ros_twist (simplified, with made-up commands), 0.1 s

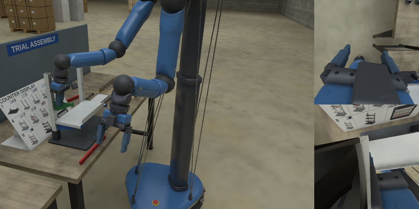R 597 39 976, 18 -9 -98, -51 -86 -1, 2. L 377 513 1008, 24 25 -94, 77 -64 3, 94. Base. Camera 437 1292 1537, -25 -87 -42, -97 26 4

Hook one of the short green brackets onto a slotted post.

right_twist: {linear: {x: 0.003, y: 0.009, z: 0.005}, angular: {x: 0.00, y: 0.00, z: 0.00}}
right_gripper: {position: 0.000}
left_twist: {linear: {x: 0.000, y: 0.000, z: 0.000}, angular: {x: 0.00, y: 0.00, z: 0.00}}
left_gripper: {position: 0.094}
cmd_vel: {linear: {x: 0.000, y: 0.000}, angular: {z: 0.00}}
